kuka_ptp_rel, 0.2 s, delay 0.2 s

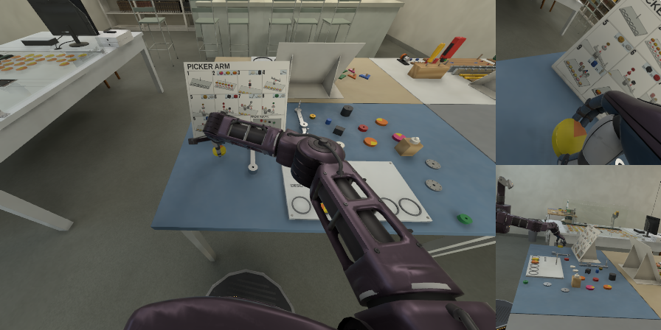R joints 80 -10 -91 64 50 -65 61, 549 210 57, 0 0 -100, 93 36 0, 44, tips 13 10 104, 20 67 105, 5 67 105, -8 34 49, -18 34 44. Torso joints 638. Base. Camera 126 14 513, 62 12 -78, 19 -98 0

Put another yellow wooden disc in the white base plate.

PTP_REL {A1 3.03, A2 5.04, A3 0.97, A4 8.35, A5 7.46, A6 2.00, A7 -9.72}
GRIP(29.9)
SET_torso({t1 -1.1})
